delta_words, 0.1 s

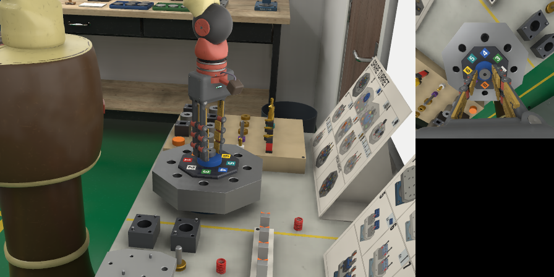R 13 491 1055, 0 100 1, -77 0 -64, 38. Base. Camera 572, 1 41 91, 100 -2 0

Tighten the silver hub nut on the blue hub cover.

R down 1 tipaway 0 close 19
